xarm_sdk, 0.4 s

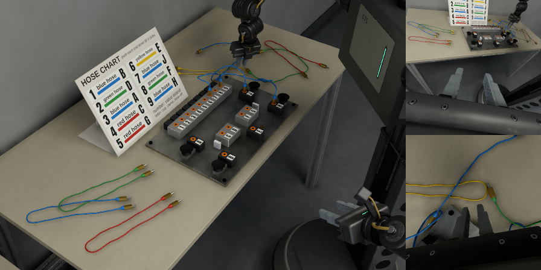R 345 -556 71, 4 -30 -95, -99 -13 0, 16. L 385 436 329, 30 -81 -50, -94 -34 0, 40. Base. Camera 825 1119 1232, -14 -73 -67, -98 18 1
right.set_servo_cartesian([345.1, -556.1, 71.0, -179.9, -17.6, -82.4])
right.set_gripper_position(124)
left.set_servo_cartesian([384.7, 435.6, 329.3, -179.6, -60.1, -70.4])
left.set_gripper_position(313)
base.move(0.0, 0.0, 0.0)

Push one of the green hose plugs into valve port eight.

right.set_servo_cartesian([354.4, -611.7, 67.3, -180.1, -18.1, -110.4])
left.set_servo_cartesian([385.3, 435.7, 329.1, -179.7, -60.0, -70.4])
